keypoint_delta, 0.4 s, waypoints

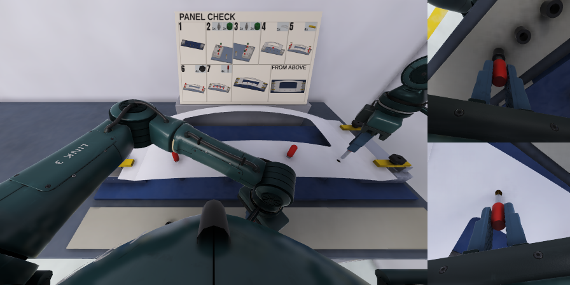R 416 308 289, 0 100 0, -71 0 -70, 16. L 110 443 125, 0 100 -1, -53 1 85, 17. Base. Head 0 46. Camera 494, 0 72 70, 100 0 0

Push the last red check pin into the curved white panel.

R500500500489500489511500511 L495420514508500487490501515 B500500500
